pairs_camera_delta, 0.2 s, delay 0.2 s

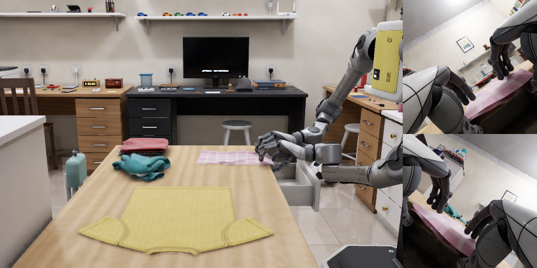R 252 83 1604, -72 69 -1, -65 -69 -32, 44, tips 13 16 134, 25 76 135, 6 76 135, -11 76 131. L 249 107 1500, -72 61 34, 65 76 1, 46, tips 12 -14 134, 25 -76 135, 7 -76 135, -11 -75 131. Base. Camera 1222, 0 -97 -24

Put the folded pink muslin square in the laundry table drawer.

R: position x=+5 y=-3 z=+0 grip=-10 thumb thumb_x=+0 thumb_y=+0 thumb_z=+0 index index_x=+0 index_y=-13 index_z=+0 middle middle_x=+0 middle_y=-11 middle_z=+0 ring ring_x=+0 ring_y=-9 ring_z=+0 | L: position x=+5 y=-2 z=-2 grip=-8 thumb thumb_x=+0 thumb_y=+0 thumb_z=+0 index index_x=+0 index_y=+9 index_z=+0 middle middle_x=+0 middle_y=+9 middle_z=+0 ring ring_x=+0 ring_y=+9 ring_z=+0 | base forward=+0 left=+0 turn_left=+0.0
